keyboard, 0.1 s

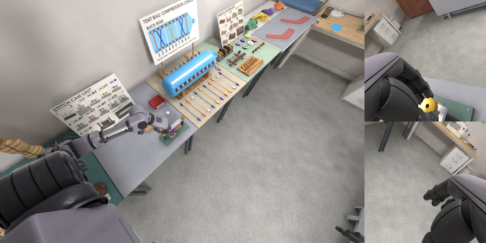R 509 587 -157, 0 100 0, 71 0 71, 96, tips 15 -12 123, 26 105 124, 5 106 125, -16 106 122, -40 102 103. L -115 768 336, 0 100 0, -100 0 -5, 18, tips 16 -28 124, 22 -62 125, 5 -62 125, -12 -43 56, -28 -41 51. Base. Head 45 62. Camera 916, 0 88 47, 100 0 0

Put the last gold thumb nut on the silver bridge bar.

L> f1 x15
